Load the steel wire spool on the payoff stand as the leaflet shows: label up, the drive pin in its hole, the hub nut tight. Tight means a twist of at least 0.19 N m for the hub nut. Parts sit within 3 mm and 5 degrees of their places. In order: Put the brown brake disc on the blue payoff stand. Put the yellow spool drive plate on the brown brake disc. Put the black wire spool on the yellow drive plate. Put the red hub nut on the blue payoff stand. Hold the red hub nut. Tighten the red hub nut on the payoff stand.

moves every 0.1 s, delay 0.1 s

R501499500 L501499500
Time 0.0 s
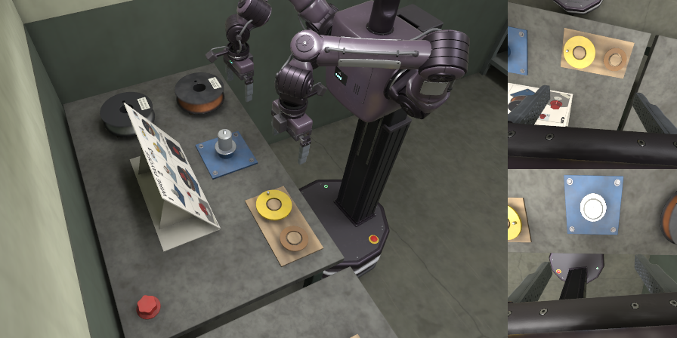C549 R488713519500600500450500586110e507635591 L521696440500600500550500414110e599623437

B501496498
L502500501 B505485494
B510471488
B513459482
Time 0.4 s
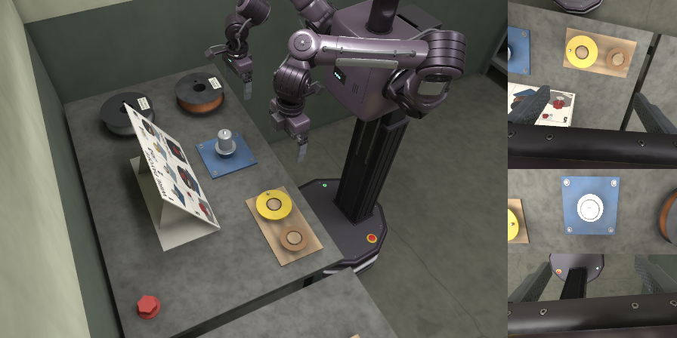C549 R484712523499600501451499587110e503635597 L516696444499600501549501413110e592623442

B515451479
L497499505 B516449478
B516452480
B513461483
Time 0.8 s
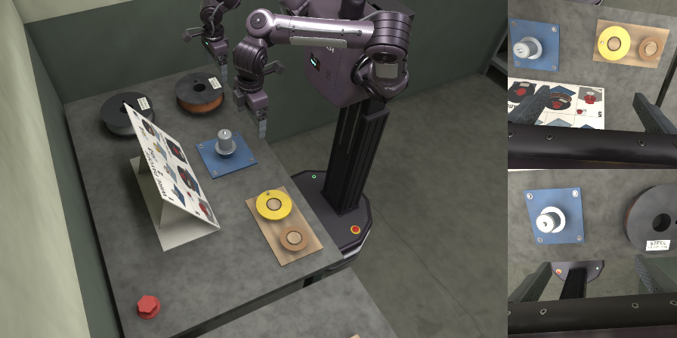C549 R462713552500600500458501591110e491635619 L489696471501600500542499409110e569623458

B509473488
B504487494
hold
hold
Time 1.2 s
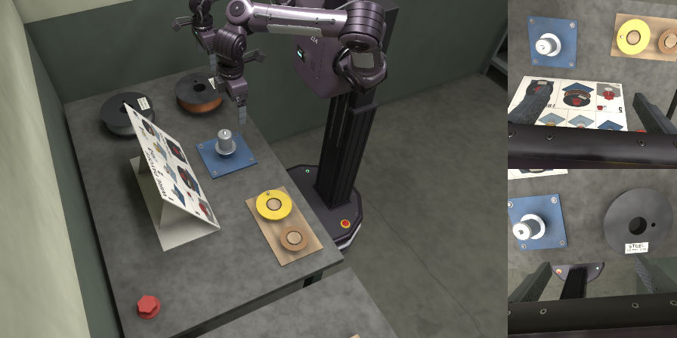C549 R460713557500600500459500591110e487634626 L484696475500600500541500409110e562623464

hold
R499501503
hold
hold
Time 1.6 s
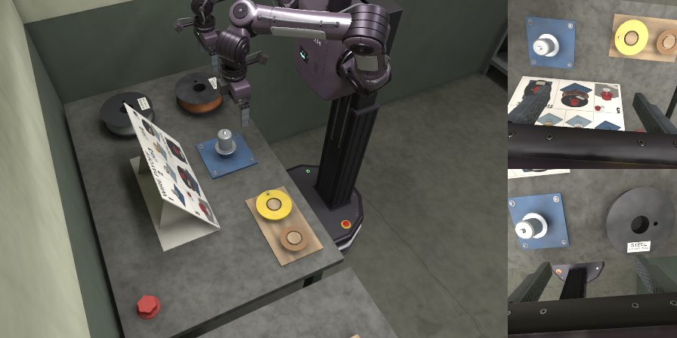C549 R460713557500600500459500591110e487635627 L485697475500600500541500409110e562623464

hold
hold
L508506493500502500500
L513515486500504500500
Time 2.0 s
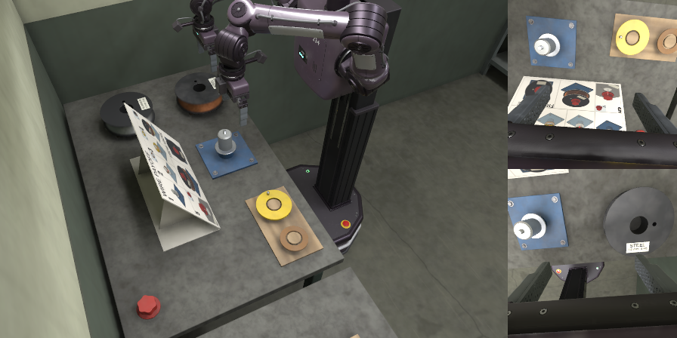C549 R460713557500600500459500591110e487635627 L486698474500600500540500408110e562623463

L519525478500505500500
L524531472500507500500
L528534468500508500500e519521469
L528535468500508500500
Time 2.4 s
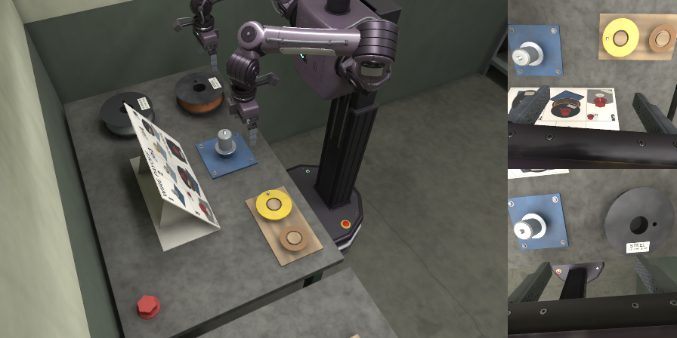C549 R460713557500600500459500591110e487635627 L495710462500600500531500405110e570630451

L528536468500508500500e519525471
L527535469500508500500e520528472
L527534469500508500500e520528477
L528535469499508500500e521531478
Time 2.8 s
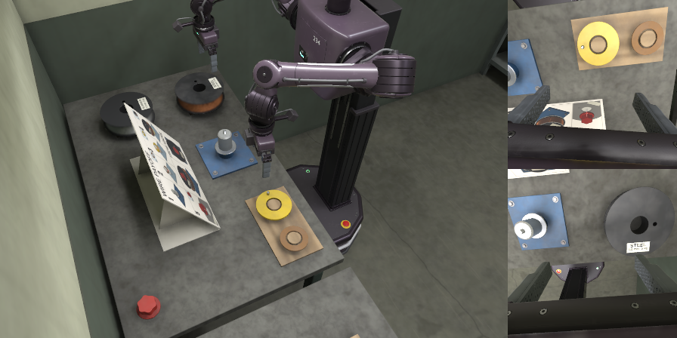C549 R460713557500600500459500591110e487635627 L506727447500600501518501402110e579642439

L528534469499508500500
L527535469500508500500e521531484
L527535469500508500500e521534486
L527535469499508500500e521536488
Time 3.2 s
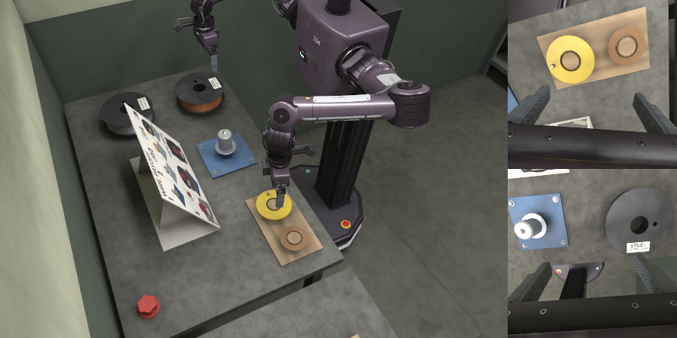C549 R460713557500600500459500591110e487635627 L519745431500600501504501400110e590657431

L527534469499508500500e521536491
L526535471499508500500e519534494
L522539475499509500500e513531496
L517541481499508500500e507523498
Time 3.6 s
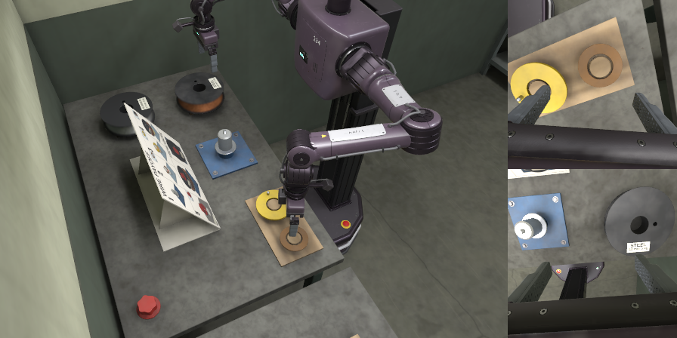C549 R460713556500600500459500591110e487635627 L529762418500600500491500400110e599673428

L510535490500506500500e501516498
L504525497500505500500
R500500502 L502513500
hold
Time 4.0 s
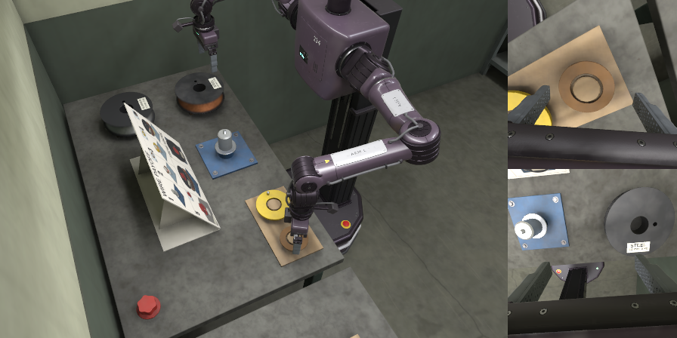C549 R460713556500600500459500591110e487635627 L531772416501600501485501401110e599678427

hold
hold
hold
hold
L500499502
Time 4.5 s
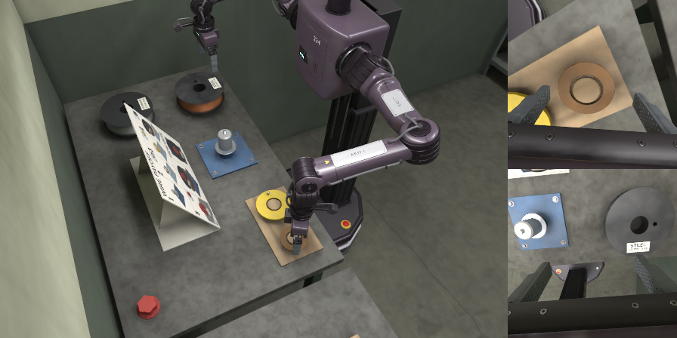C549 R460713556500600500459500591110e487635627 L531771416500600500485500401110e600678428

L500498503
hold
hold
hold
L499504503
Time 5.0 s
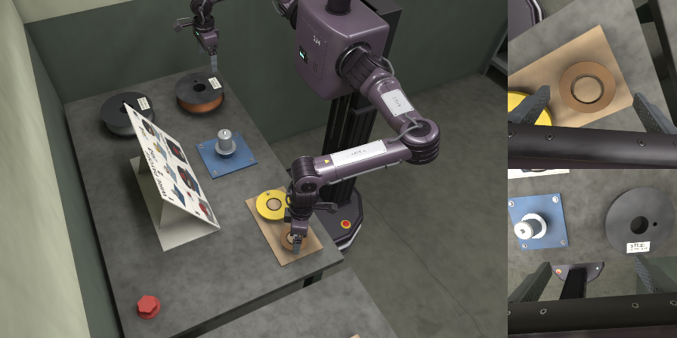C549 R460713556500600500459500591110e487635627 L531771417500600500485500401110e600678427

L497510506e493504498
L497515506e491505498
L498517505500500500460e491504498
L499514503499500501460e495506498
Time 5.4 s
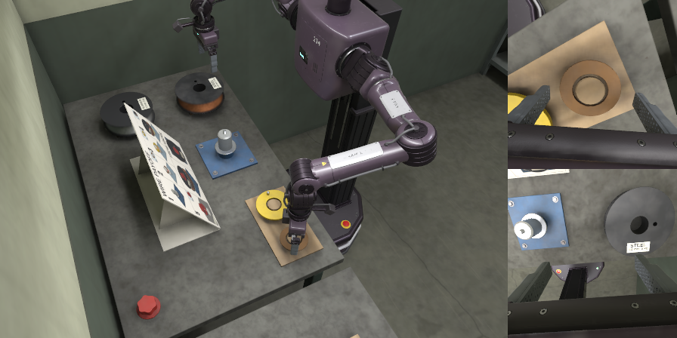C549 R460713556500600500459500591110e487635627 L530777418500600500485500401110e597679427

L500510502499500500460
L501505502500500500500
hold
L501498501500500500460
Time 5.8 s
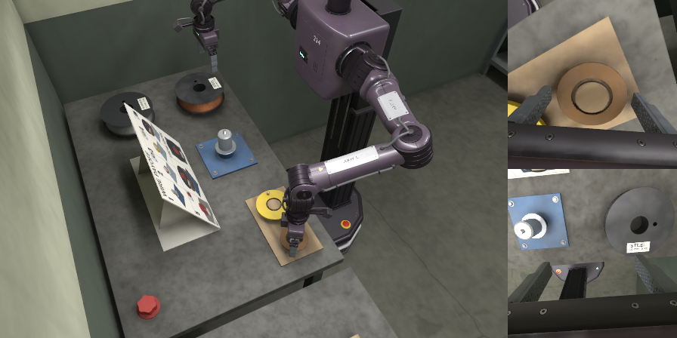C549 R460713556500600500459500591110e487635627 L529781419500600500485500401088e596681427

L501498501500500500460
L500499501500500500490
L500499501500500500490
L501499501500500500490
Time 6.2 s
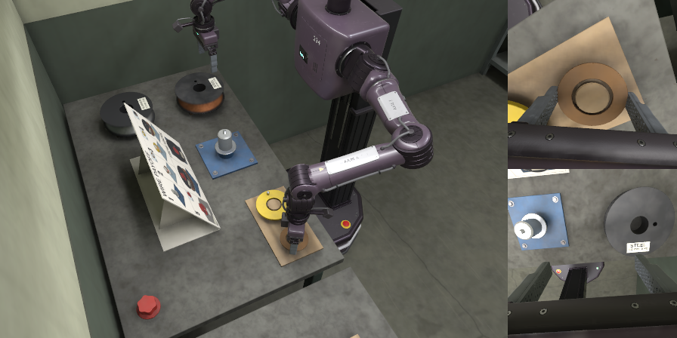C549 R460713556500600500459500591110e487635627 L529781419500600500485500401088e596681427

hold
hold
L500498502
hold
hold
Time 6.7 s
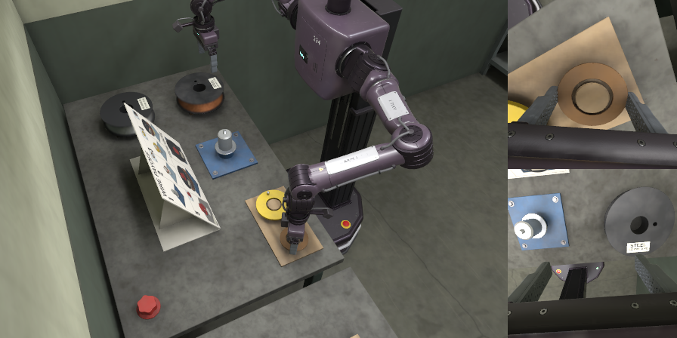C549 R460713556500600500459500591110e487635627 L529780419500600500486500401088e596681427

hold
R498504509e503499503 L501489501
R495508518e506499509 L500478503
R491513530e504505518 L494470513500502500500
R488518539e503511524 L487467523500504500500e493496499
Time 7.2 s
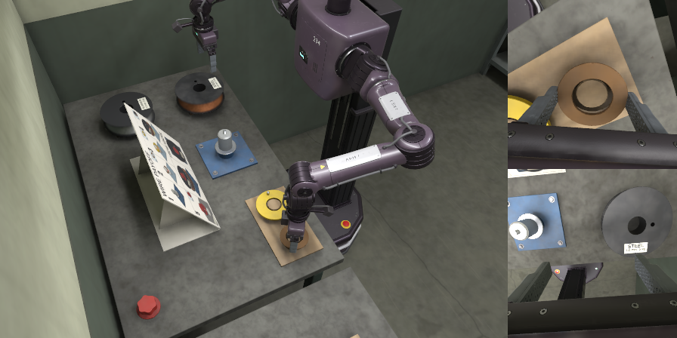C549 R458716563500600500459500591110e489635632 L529773421500600500484500401088e598680427

R485522542e507509524 L479473534499505500500e482492498
R486521540500501500500e507508521 L475483542500507500500e472487497
R490515531e504507516 L473486544500508500500
R493510521e504503509 L474486545500507500500
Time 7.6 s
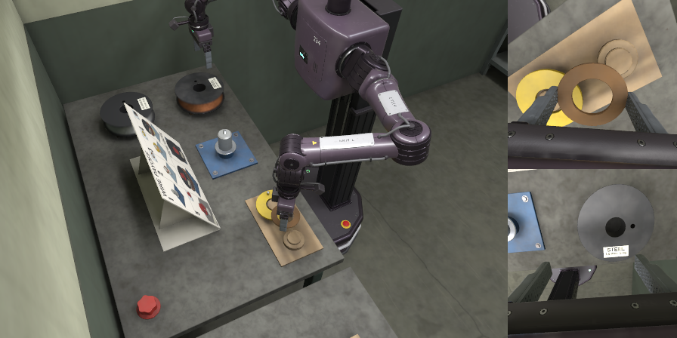C549 R452725580500600500460500592110e492640642 L518763438500600499474499403088e588675426

R497505511e502500502 L474486545501507500500
Re500499499 L474486545501507500500e459483505
L474486545500508500500e456480509
L473486545500508500500e455476514
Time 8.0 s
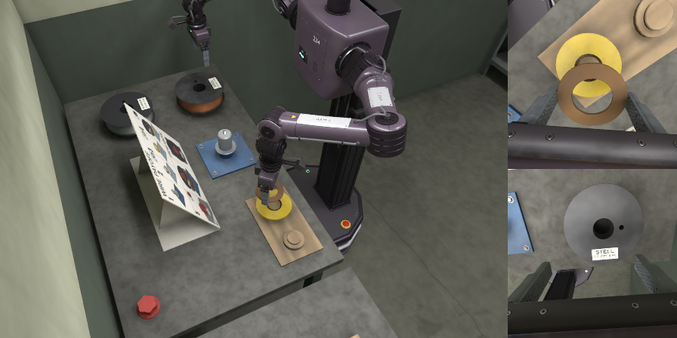C549 R451726582500600500460500592110e493640643 L507758458500600499464500407088e571668429

L473486545501507500500e457478517
L473486545501507501500e459484519
L474487545500508501500
L474488545500508500500e459485526
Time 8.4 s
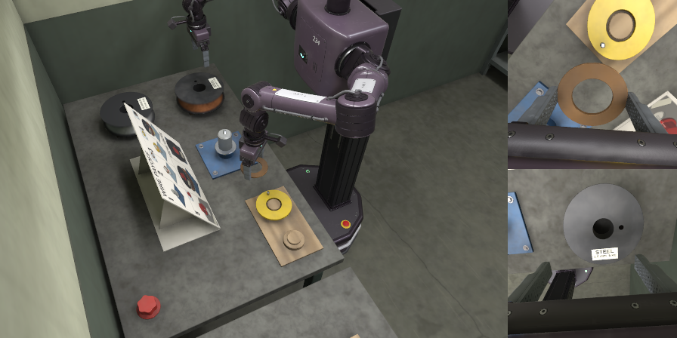C549 R451726583500600500460500592110e493640643 L496753475500600500455500411088e552660438

L473490545501507500500e460482532
L473492544500507501500e462488533
L473495545500507501500e463496533
L474498545501507500500e465500535
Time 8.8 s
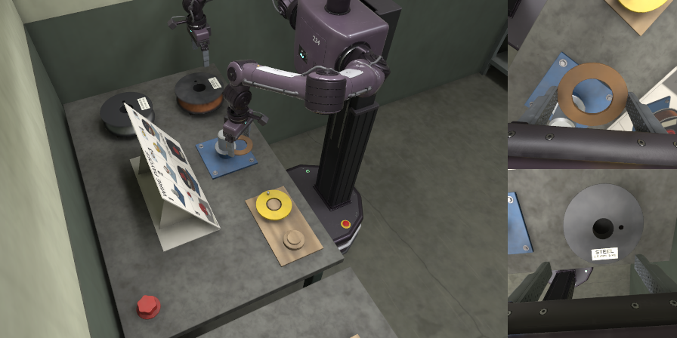C549 R451726583500600500460500592110e493640643 L483749498500600499444500417088e536654452

R502499500 L477501540501507500500
L480504533500506501500
L489511520
L496516508500501501500
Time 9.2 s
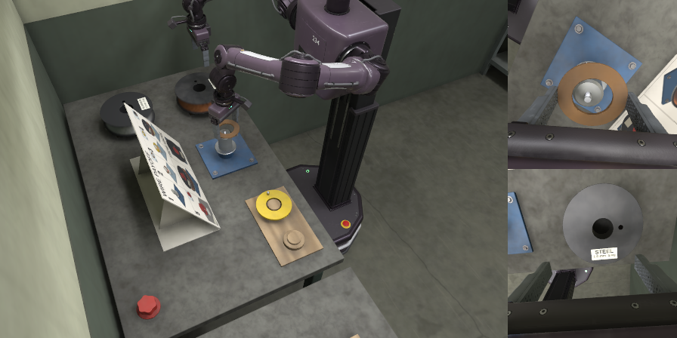C549 R451726583500600500460500592110e493640643 L474750512500600500437500422088e525656465

L500511501
hold
hold
hold
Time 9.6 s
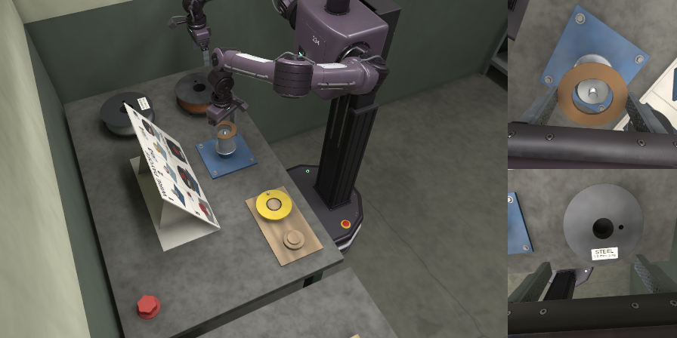C549 R451726583500600500460500592110e493640643 L474754513500600500437500422088e524658465

hold
hold
L502500498
R502498499 L503500497
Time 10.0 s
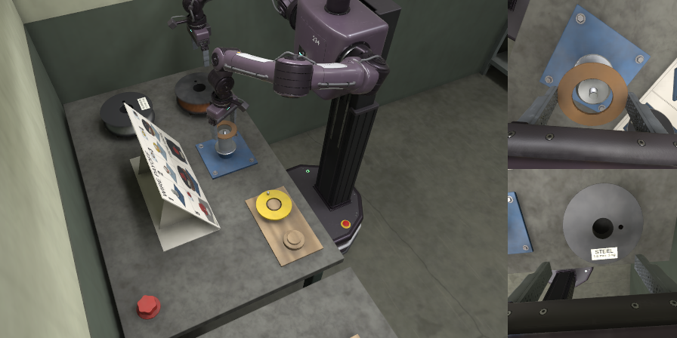C549 R451726583500600500460500592110e493640643 L474754513500600500437500422088e524658465

hold
hold
R502499500
hold
L501501500
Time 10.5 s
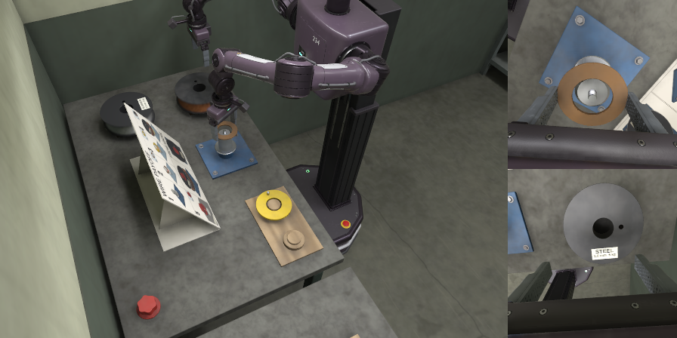C549 R451726583500600500460500592110e493640643 L474754513500600500437500422088e524658464

L501504500500500499500
L501508500
L501510500
L501513500
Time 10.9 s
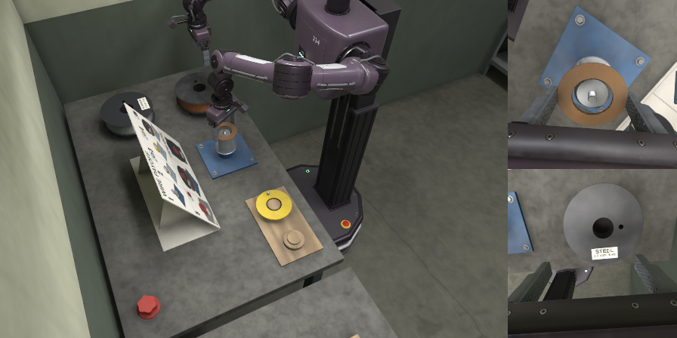C549 R451726583500600500460500592110e493640643 L474758513501600500437500422088e523660465

L501518500e496508501
L502523499e494511503
L501527499e493515503
L501527500
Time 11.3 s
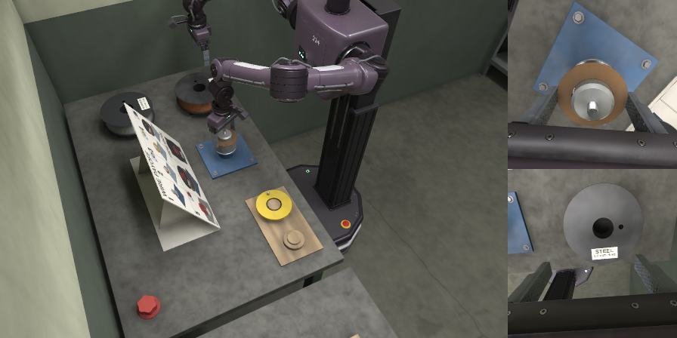C549 R451726583500600500460500592110e493640643 L474766513501600500437500422088e521665466

L501520500
L502511500
hold
L502500499
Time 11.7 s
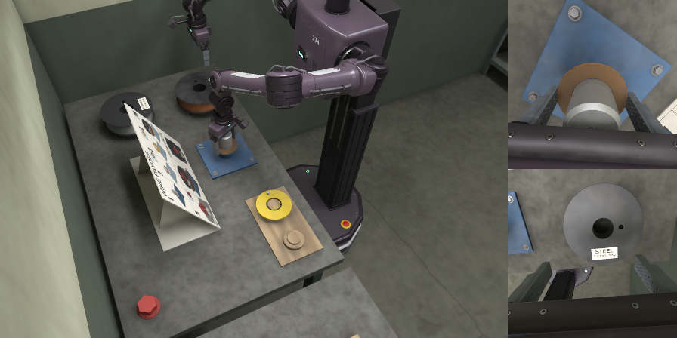C549 R451726583500600500460500592110e493640643 L474774513501600500437500422088e519669467

hold
hold
L501499500500500500513
hold
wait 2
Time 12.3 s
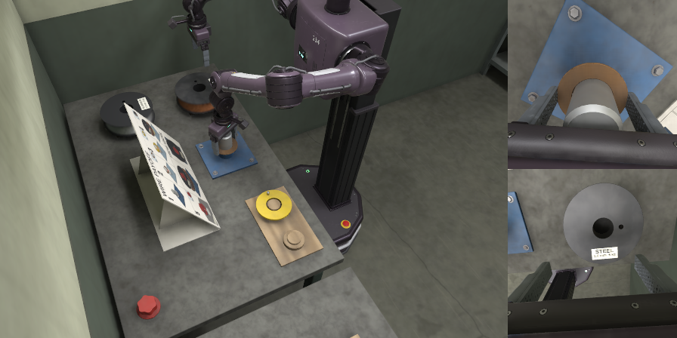C549 R451726583500600500460500592110e493640643 L474774513501600500437500422099e519669467

hold
hold
L501495499500501500500
L501485499500503500500
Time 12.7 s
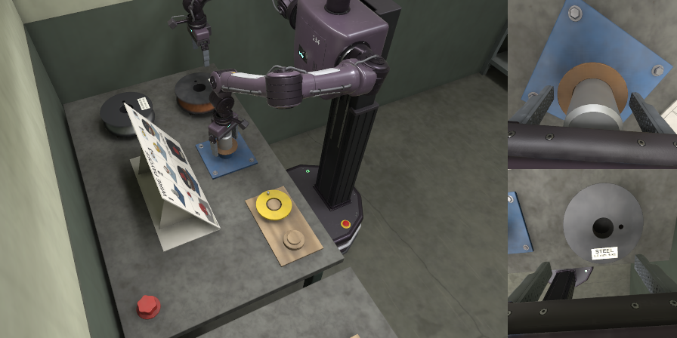C549 R451726583500600500460500592110e493640643 L474773513501600500436500423101e519668467

L501472499501504501500
L502459500501506501500e509475499
L504452497500507500500
L509456491500508500500
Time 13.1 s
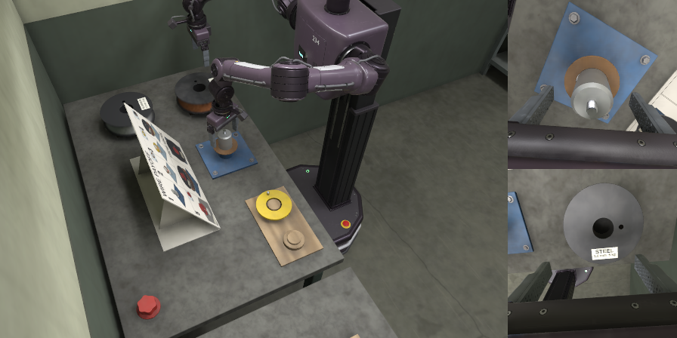C549 R451726583500600500460500592110e493640643 L474755512500600500429500429101e524658465

L516468481500508500460
L524484468500508500460
L530496459500508499460e530493470
L532503456500508499500e533496470
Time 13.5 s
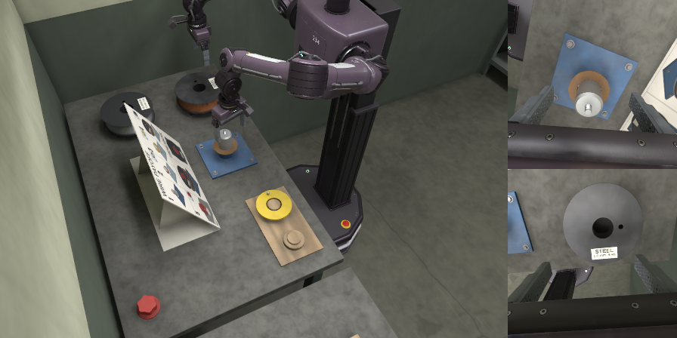C549 R451726583500600500460500592110e493640643 L485749497500600500421500439092e536652454

L533508457500508500500e534501471
L533512459499508500460
L531516460499508500465
L530520461500508500500
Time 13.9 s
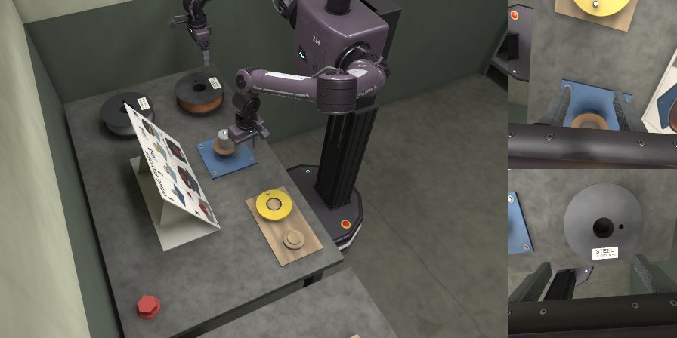C549 R451726583500600500460500592110e493640643 L496754481500600500415500448042e551654441

L529523461500508500500e533521476
L529525462500508500500e533523479
L526523467500507500500e530525483
L519516476499505500500e522522488
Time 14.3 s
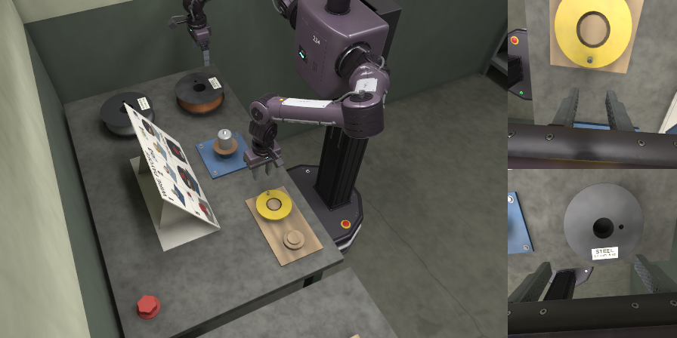C549 R451726582500600500460500592110e493640643 L508764465500600501409500459036e566664431

L512510485499503500500
L505504494
hold
hold
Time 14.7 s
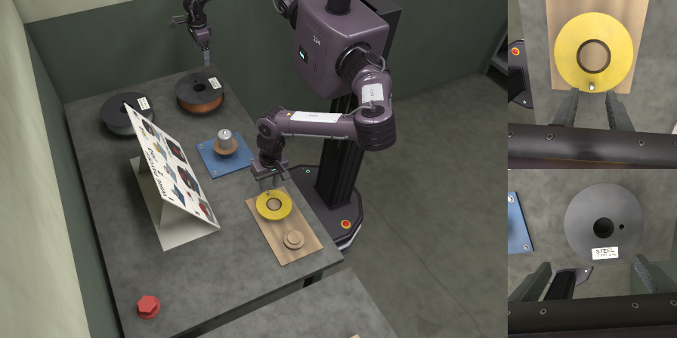C549 R451726582500600500460500592110e493640643 L511767460500600500408500461036e571667429

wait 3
L501499501
hold
hold
L501506501500499500500
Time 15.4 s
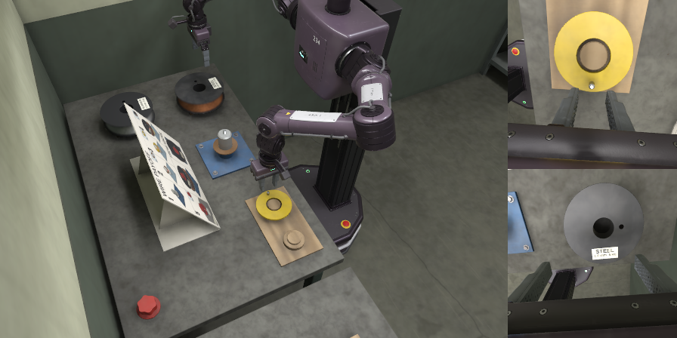C549 R451726583500600500460500592110e493640643 L511767461500600500408500461036e570667429

L501513501
L501518501500499500500e494515498
L501519501500499500465e494518498
L501517501
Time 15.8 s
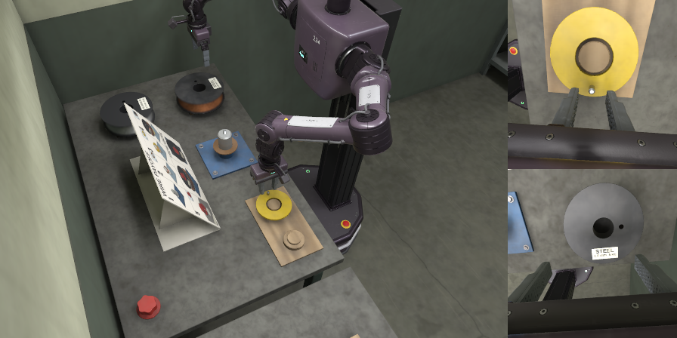C549 R451726583500600500460500592110e493640643 L511774461500600500409500459036e568672428

L501511500
L501505500
hold
hold
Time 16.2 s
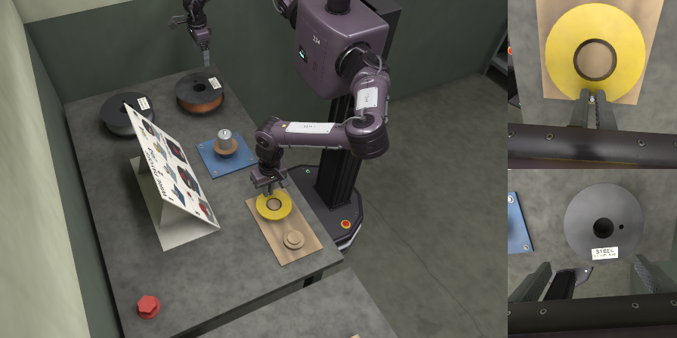C549 R451726583500600500460500592110e493640643 L511778461500600500409500459008e567674428

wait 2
L501489501
L500477503
L493467511
L486463522
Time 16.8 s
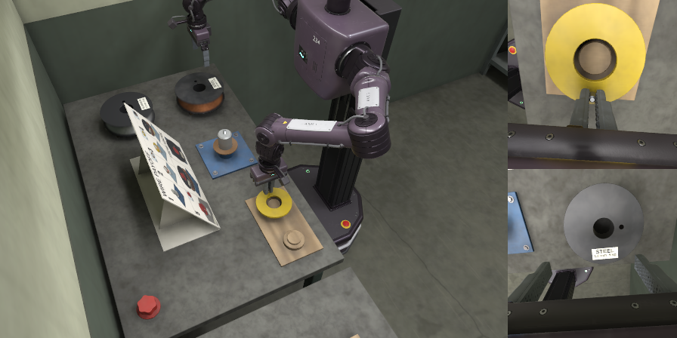C549 R451726582500600500460500592110e493640643 L510771462500600500409500459008e568671429

L478467532
L474473539e461483517
L472476542e458475524
L472477542e460478526
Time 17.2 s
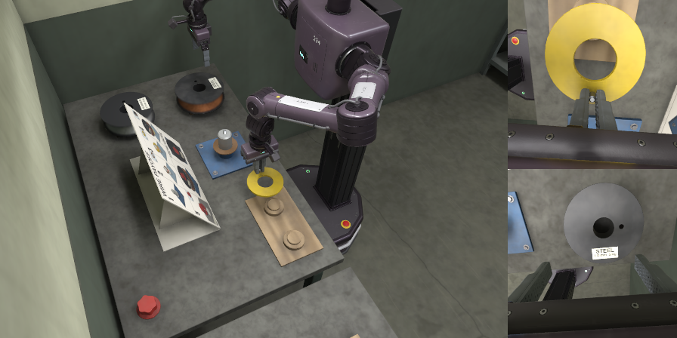C549 R451726582500600500460500592110e493640643 L498756479500600500409500459008e553662436

L473478542e462484527
L472480542e464482532
L471483542e466481537
L471487543e466489538
